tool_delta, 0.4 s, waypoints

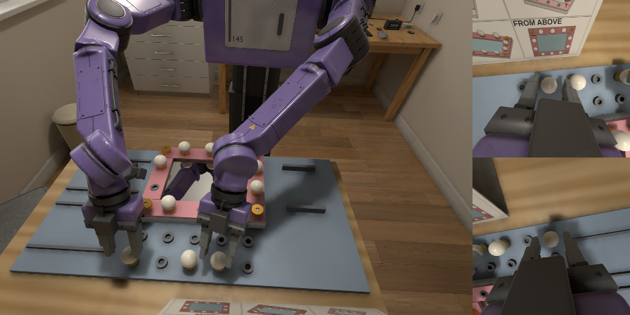R -219 500 238, -1 96 -29, -100 0 5, 47. L -26 504 229, -15 87 -48, -95 0 30, 47. Base. Camera 1398, 2 70 72, 100 -3 0

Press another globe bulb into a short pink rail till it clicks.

R490497534 L485499525 B500500500
